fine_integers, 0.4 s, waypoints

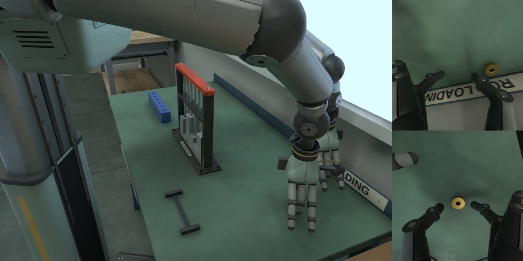R 547 31 34, 0 0 -100, -3 -100 0, 52, tips 0 -36 145, 23 101 130, 0 33 146, -23 103 129. L 647 185 35, 14 1 -99, -12 99 0, 52, tips 0 36 145, 23 -99 132, 0 -33 147, -23 -98 133. Base. Camera 367 -562 570, -12 86 -49, 99 13 -1
54667,3129,3381,-31396,455,-52,5184,0,-3617,14491,2303,10121,13050,0,3337,14626,-2303,10300,12871,64706,18472,3460,-1754,29955,70,5180,0,3603,14451,2303,-9894,13240,0,-3347,14654,-2303,-9790,13327,0,0,0

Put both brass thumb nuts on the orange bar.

54668,3129,3389,-31392,455,-47,5181,0,-3579,14487,2303,10280,12897,0,3321,14651,-2303,10292,12879,63673,20974,4588,-3090,29665,245,5175,0,3559,14446,2303,-10353,12795,0,-3380,14659,-2303,-10213,12925,16,-9,-4
